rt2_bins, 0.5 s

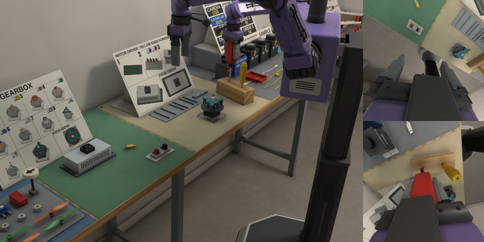R 410 -302 209, 0 0 -100, -86 52 0, 46. L 481 251 374, 0 0 -100, 0 -100 0, 94. Base. Camera 31 1603 895, 27 -83 -48, -95 -32 2

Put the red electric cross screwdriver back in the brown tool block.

0 129 129 101 128 128 128 157 128 128 128 128 128 128 0 128 128 128
